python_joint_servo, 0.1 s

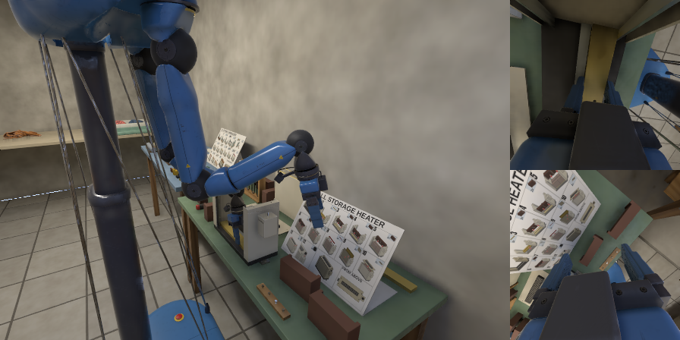R joints 34 0 121 0 -104 9, 406 -439 327, 24 -17 -96, -68 -73 -4, 94. L joints -40 5 63 13 -58 -55, 349 -62 43, 1 -26 -97, -100 -2 -1, 40. Torso joints 830. Base. Camera -115 -960 708, 48 82 -32, 86 -50 0
right.servo_j([0.601, 0.004, 2.106, -0.001, -1.813, 0.153])
right.gripper.move(0.094)
left.servo_j([-0.692, 0.081, 1.100, 0.225, -1.018, -0.967])
left.gripper.move(0.040)
torso.move(0.830)
base.move(0.000, 0.000, 0.000)

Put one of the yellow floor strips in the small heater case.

right.servo_j([0.601, 0.003, 2.108, -0.001, -1.814, 0.153])
left.servo_j([-0.692, 0.078, 1.103, 0.226, -1.018, -0.968])
left.gripper.move(0.055)
